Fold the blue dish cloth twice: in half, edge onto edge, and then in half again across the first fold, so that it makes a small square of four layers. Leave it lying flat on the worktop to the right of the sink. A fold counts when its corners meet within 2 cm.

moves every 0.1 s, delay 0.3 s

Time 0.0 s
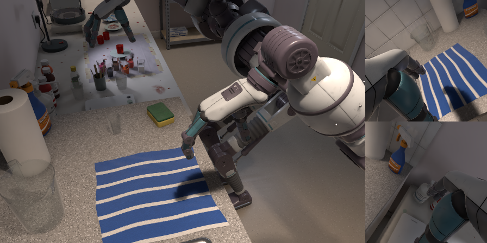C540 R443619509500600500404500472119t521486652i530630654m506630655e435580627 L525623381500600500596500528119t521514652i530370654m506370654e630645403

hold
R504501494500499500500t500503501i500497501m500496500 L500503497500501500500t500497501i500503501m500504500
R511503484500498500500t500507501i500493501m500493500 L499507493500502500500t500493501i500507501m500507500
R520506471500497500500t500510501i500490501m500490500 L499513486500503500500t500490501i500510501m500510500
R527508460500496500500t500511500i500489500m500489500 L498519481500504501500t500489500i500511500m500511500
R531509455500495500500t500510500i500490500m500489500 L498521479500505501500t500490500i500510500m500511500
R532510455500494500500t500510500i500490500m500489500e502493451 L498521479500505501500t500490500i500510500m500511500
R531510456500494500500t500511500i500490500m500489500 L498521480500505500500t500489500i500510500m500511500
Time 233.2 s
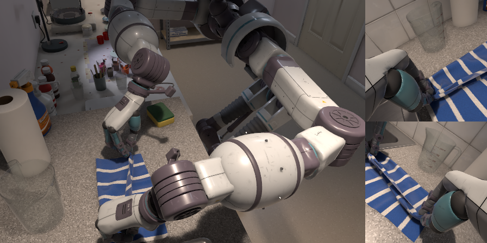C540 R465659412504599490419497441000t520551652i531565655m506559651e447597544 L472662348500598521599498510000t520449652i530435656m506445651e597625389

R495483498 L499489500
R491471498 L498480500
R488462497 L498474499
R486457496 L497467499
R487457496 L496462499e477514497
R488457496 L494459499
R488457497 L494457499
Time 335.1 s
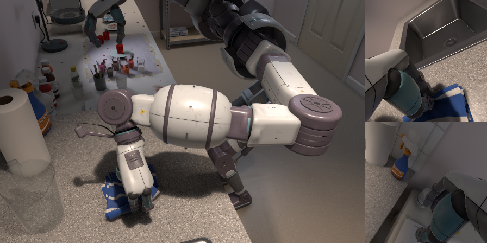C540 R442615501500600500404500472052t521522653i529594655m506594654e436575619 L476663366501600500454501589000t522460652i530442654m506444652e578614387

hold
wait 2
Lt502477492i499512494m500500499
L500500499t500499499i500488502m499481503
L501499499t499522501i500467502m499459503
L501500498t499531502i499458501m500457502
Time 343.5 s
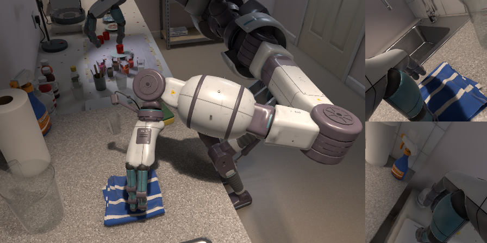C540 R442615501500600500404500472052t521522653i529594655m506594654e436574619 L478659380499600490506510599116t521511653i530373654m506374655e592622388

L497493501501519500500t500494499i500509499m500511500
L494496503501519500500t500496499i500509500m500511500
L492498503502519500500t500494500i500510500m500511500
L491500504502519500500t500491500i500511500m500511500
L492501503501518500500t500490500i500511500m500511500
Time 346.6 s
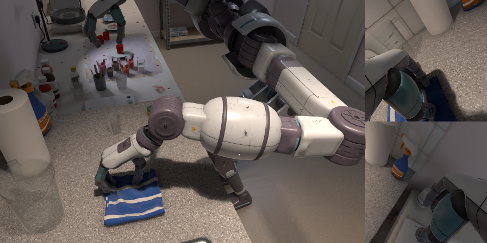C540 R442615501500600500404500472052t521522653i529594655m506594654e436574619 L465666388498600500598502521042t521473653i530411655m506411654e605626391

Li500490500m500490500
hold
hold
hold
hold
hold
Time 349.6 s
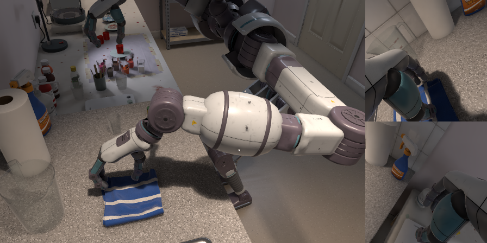C540 R442615501500600500404500472052t521522653i529594655m506594654e436574619 L464660388498600500598502521061t521474653i530392654m506392654e604626391

L499495500500481500500t500514500i500492500m500492500
L498496499500481500500t500512500i500489500m500489500
L498496499499482499500t500509500i500491500m500491500
L497497498499482499500i500495500m500495500
L496499497499481500500
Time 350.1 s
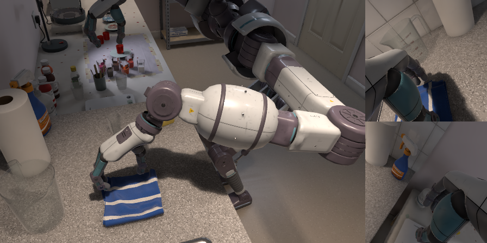C540 R442615501500600500404500472052t521522653i529594655m506594654e436574619 L464658388498600500588502547082t521493654i530391655m506391654e603625390

L496501497500481500500
L496501497500482499500
L496501497500482499500
L496501497499482499500
L496502497499482499500
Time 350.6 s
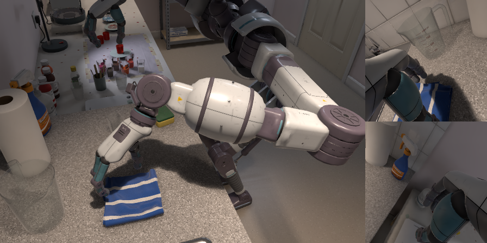C540 R442615501500600500404500472052t521522653i529594655m506594654e436574619 L463657387498600499568502574096t521500654i530384655m506384654e596624389

Re500500501 L496502497499481499500e479493498
L496502497500481499500
L496500497500482500500
L496501497500482499500
L496501497499482499500
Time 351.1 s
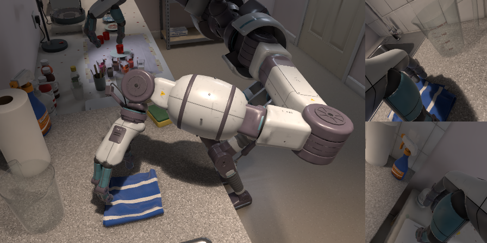C540 R442615501500600500404500472052t521522653i529594655m506594654e436574619 L461658385499600499539502592096t521500654i530384655m506384654e586622387

L495502497499482499500
L496502497500481499500
L496501497500481499500
L496501497500482499500e478495500
L496501498500485499500e481495500
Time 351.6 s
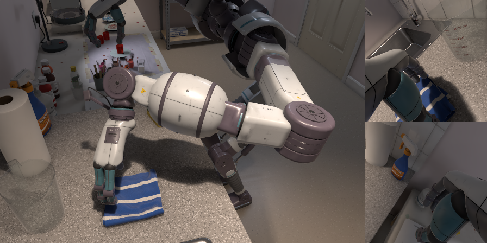C540 R442615501500600500404500472052t521522653i529594655m506594654e436574619 L459659383499600498507502600096t521500654i530384655m506384654e575619387

L497501498499488500500e485496500
hold
L499500499500498499500
hold
L500500500500500500500
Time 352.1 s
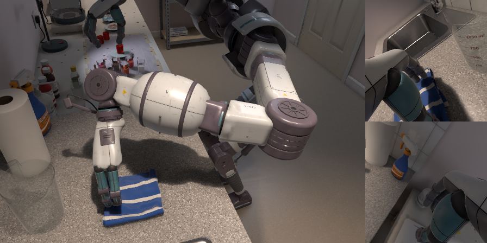C540 R442615501500600500404500472052t521522653i529594655m506594654e436574619 L457659381500600498479502598096t521500654i530384655m506384654e565617387

hold
hold
L501506499
L501512498
L501515498
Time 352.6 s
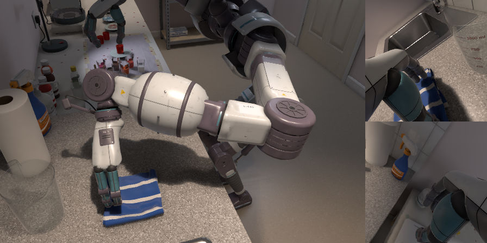C540 R442615501500600500404500472052t521522653i529594655m506594654e436574619 L457659381500600498479502598096t521500654i530384655m506384654e564617387

L500513500
L500511500
L500508500
L500505500
L500503500
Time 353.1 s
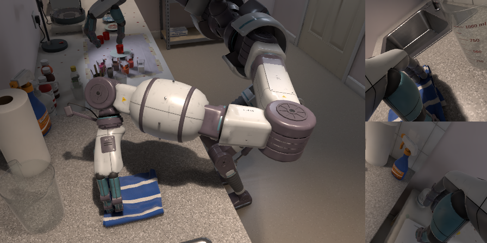C540 R442615501500600500404500472052t521522653i529594655m506594654e436574619 L458665381500600498479502598096t521500654i530384655m506384654e565619387

L500504500
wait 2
Li500510500m500511500
Li500511500m500512500
Li500511500
hold
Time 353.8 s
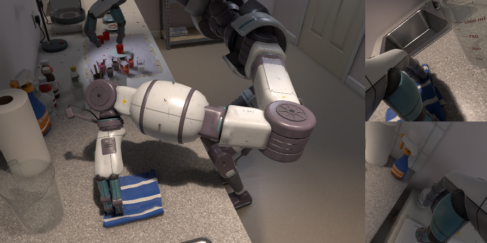C540 R442615501500600500404500472052t521522653i529594655m506594654e436574619 L458666381500600498479502598096t521500654i530384655m506384654e565619387

hold
hold
hold
hold
hold
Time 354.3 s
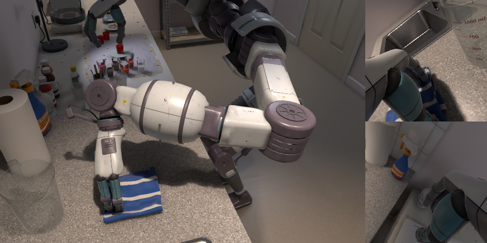C540 R442615501500600500404500472052t521522653i529594655m506594654e436574619 L458666381500600498479502598085t521500654i530394654m506395654e565619387

Li500510500m500511500
Li500511500
hold
hold
hold
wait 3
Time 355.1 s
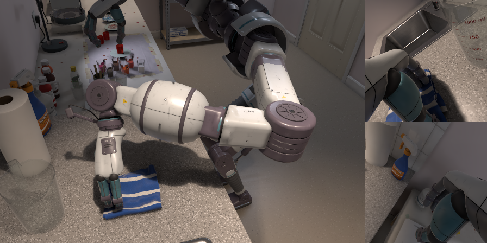C540 R442615501500600500404500472052t521522653i529594655m506594654e436574619 L458666381500600497479502598076t521500654i530403654m506405654e565619387

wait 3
L500503500
L500500500
L500497500
L500495501
L500493502
L499494504
L498496506
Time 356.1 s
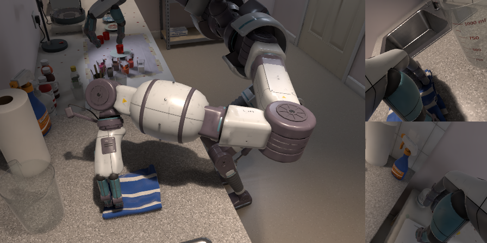C540 R442615501500600500404500472052t521522653i529594655m506594654e436574619 L458665381500600498479502598074t521500654i530405655m506405654e565619387

hold
Lt501501499
hold
hold
L500495499500498500500
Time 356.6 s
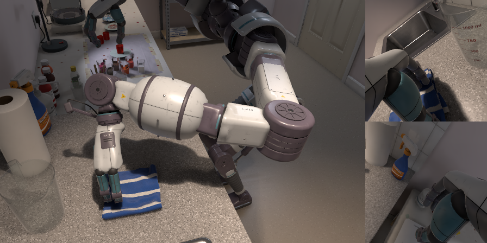C540 R442615501500600500404500472052t521522653i529594655m506594654e436574619 L457663383500600498479502598074t521500654i530405654m506405654e564619387

L498491498500496500500
L495492493500495500500e490494501
L492497488499494499500e489494501
L492500486499495500500
L493502489500496500500
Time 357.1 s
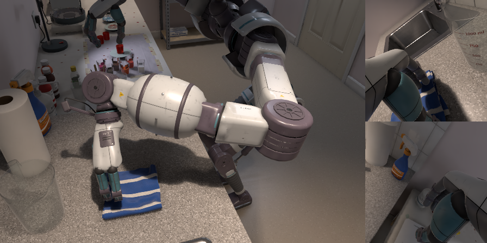C540 R442615501500600500404500472052t521522653i529594655m506594654e436574619 L457661382500600498475502597075t522501653i530405654m506405654e563618387

hold
L499500498
L500500500499500500500
hold
L500501500
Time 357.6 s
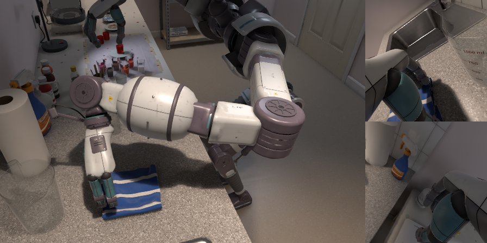C540 R442615501500600500404500472052t521522653i529594655m506594654e436574619 L454661377501600498469502595075t522501653i530405654m506406654e558617388

L500505500
L501510499499501500500
L501512499
L500511500
L499508500
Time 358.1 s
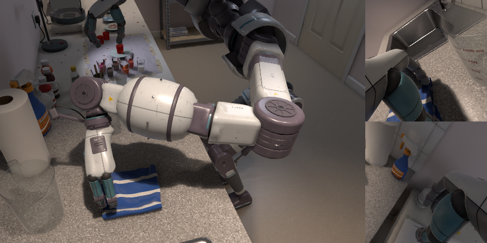C540 R442615501500600500404500472052t521522653i529594655m506594654e436574619 L454662377501600497469503595075t522501653i530405654m506406654e558617388

L500506500
L500504500
L500504500
L500504500500500499500
hold
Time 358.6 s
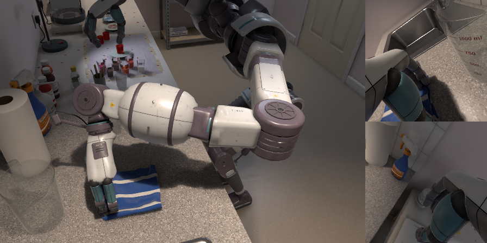C540 R442615501500600500404500472052t521522653i529594655m506594654e436574619 L454666377501600496470504595075t522501653i530405654m506406654e559619387

hold
Li500490500m500490500
Li500488500m500487500
hold
L500504499
Li500498500
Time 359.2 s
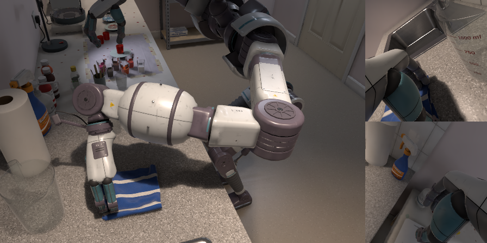C540 R442615501500600500404500472052t521522653i529594655m506594654e436574619 L454666377501600496470504595076t522501653i530404654m506404654e558619387

L501504499500500500500
hold
hold
L500504499
hold
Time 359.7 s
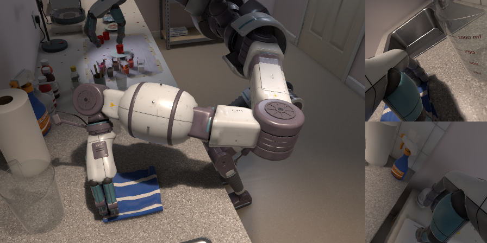C540 R442615501500600500404500472052t521522653i529594655m506594654e436574619 L454666377501600496470504595086t522501653i530394654m506394654e558619387

hold
Li500491500m500490500
Lm500487500
hold
Li500494500
Li500495500
Li500495500
Lm500499501
hold
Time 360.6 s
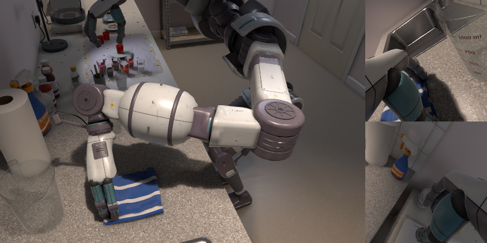C540 R442615501500600500404500472052t521522653i529594655m506594654e436574619 L454666377501600497470504595097t522501653i530385655m506382654e559619387

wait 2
Li500500501m500492500
hold
Li500499501
Li500497500
Li500495500
Li500494499
Li500494499
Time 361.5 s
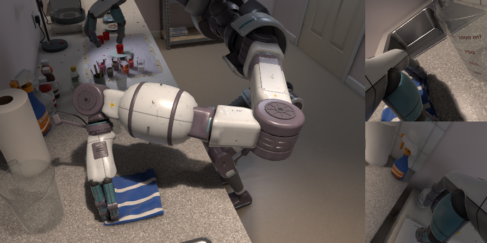C540 R442615501500600500404500472052t521522653i529594655m506594654e436574619 L454666377501600496470504595101t522501653i529382656m506375655e558619387

hold
hold
hold
L500500499i500499500
L500496499
L500490500i500498499
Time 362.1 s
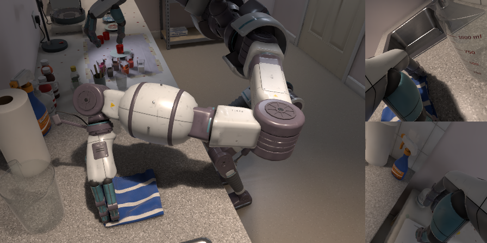C540 R442615501500600500404500472052t521522653i529594655m506594654e436574619 L454666377501600496470504595106t522501653i529375655m506373655e559619387

L501484500500501500500
L502477501500505500500i501496499e504492499
L504474502501509500500i501494498e512491500
L514476505501512500500
L523482508501513500500i500498499
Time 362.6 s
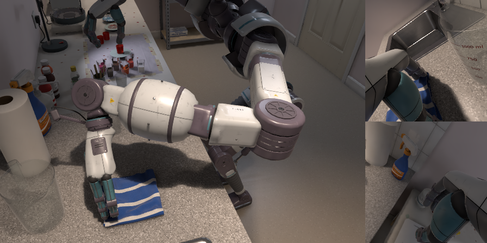C540 R442615501500600500404500472052t521522653i529594655m506594654e436574619 L454661376501600496471504596105t522501653i529377656m506373655e559618387

L525488509501511501500i500497499
L521492508501508501500
L512496505501505500500i500495498
Li500497499
Li500497499
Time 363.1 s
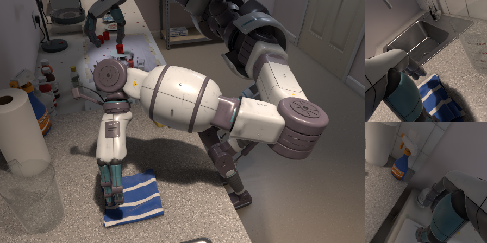C540 R442615501500600500404500472052t521522653i529594655m506594654e436574619 L463652380500600497491503600106t522501653i530376655m506373655e570617387

hold
L501500500500501500500i500497499
L507499500499505501500
L513499500498510501500
L519499500497514502500
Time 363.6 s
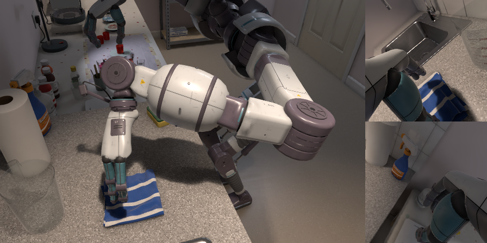C540 R442615501500600500404500472052t521522653i529594655m506594654e436574619 L464651381500600498494502600107t522501653i530374655m506373655e574617387

L521498501496517503500
L523498501496518503500
L523499501496518503500
L522500500496518503500
L523501500496518503500
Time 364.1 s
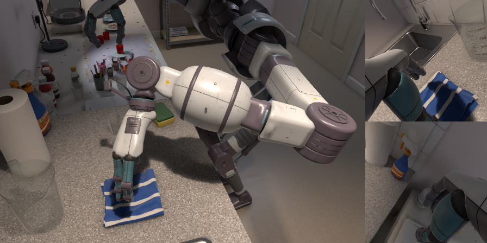C540 R442615501500600500404500472052t521522653i529594655m506594654e436574619 L472650381496600493516508598107t522501653i530374655m506373655e588621387

L523501501497518503500e547516515
L523502501497518503500e547518517
L523503500497518503500e546518519
L522503499497518503500e546517521
L523505500497518503500e545517523
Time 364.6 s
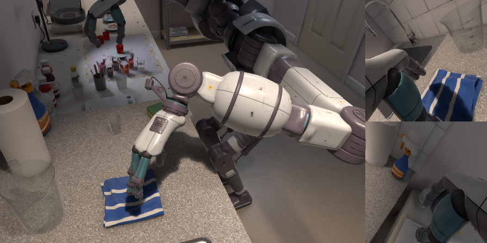C540 R442615501500600500404500472052t521522653i529594655m506594654e436574619 L484650382489599488547516587107t522501653i530374655m506373655e612627393

L522506500497518503500e542518524
L522508500497518503500
L521507500497518503500
L522507500497518503500
L522507499497517503500e529515525
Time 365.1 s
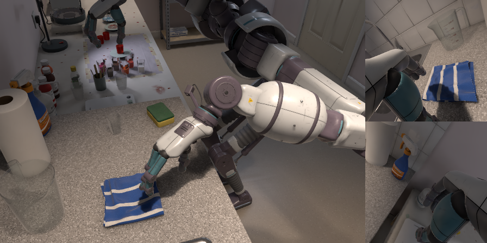C540 R442615501500600500404500472052t521522653i529594655m506594654e436574619 L495652382481597486571524566107t522501653i530374655m506373655e634636404

L518506499498514502500
L512505499499511502500
L506503499
L502501499500502501500
L500500500
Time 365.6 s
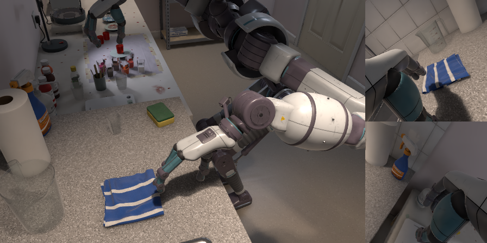C540 R442615501500600500404500472052t521522653i529594655m506594654e436574619 L505655382473595487586530541107t522501653i530374655m506373655e650643416

hold
L500500500500499499500t499495501i500500499m500501500
L497499500502495499500t499491501i500503500m500505500
L494499501503490498500t499488501i500506500m500508500
L492499501504485497500t500488500i500506499m500511500
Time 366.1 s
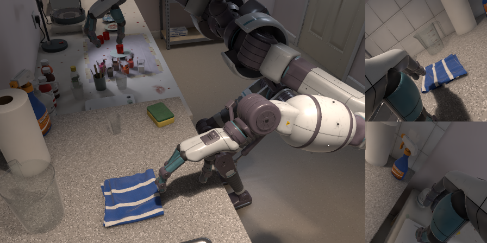C540 R442615501500600500404500472052t521522653i529594655m506594654e436574619 L505656382471595487587532538107t522501653i530374655m506373655e653644419

L490499501504482496500t500489500m500511500e480491482
L489498501505481496500t500496500i500505499m500511500e474491479
L489498501505482496500t500497500i500507500m500511500
L489498501505482496500i500510500m500511500
L490498501504481496500i500511500m500510500
